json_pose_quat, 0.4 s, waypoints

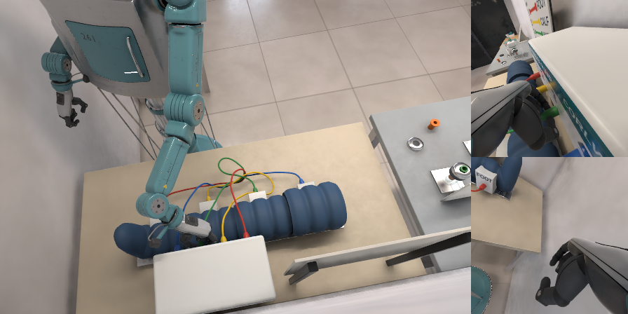R 183 -233 1001, -17 3 -99, 97 -17 -17, 16, tips 17 25 106, 17 69 108, 7 44 74. L 553 349 997, 44 9 -89, 39 -92 10, 3, tips 15 -34 105, 18 -60 108, 6 -45 63. Base. Camera 665 547 1928, -41 -16 -90, -22 97 -7
{"right": {"position": [0.183, -0.233, 1.001], "rotation": [0.066, -0.764, -0.640, 0.054], "gripper": 0.016, "thumb": [0.017, 0.025, 0.106], "index": [0.017, 0.069, 0.108], "middle": [0.007, 0.044, 0.074]}, "left": {"position": [0.553, 0.349, 0.997], "rotation": [0.003, 0.951, 0.204, 0.230], "gripper": 0.003, "thumb": [0.015, -0.034, 0.105], "index": [0.018, -0.060, 0.108], "middle": [0.006, -0.045, 0.063]}, "base": [0.000, 0.000, 0.000]}

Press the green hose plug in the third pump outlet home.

{"right": {"position": [0.185, -0.232, 1.001], "rotation": [0.066, -0.764, -0.640, 0.055], "thumb": [0.016, 0.025, 0.106]}, "left": {"position": [0.563, 0.352, 0.998], "rotation": [0.004, 0.952, 0.203, 0.231], "gripper": 0.000, "thumb": [0.020, -0.052, 0.095], "index": [0.022, -0.040, 0.096]}}
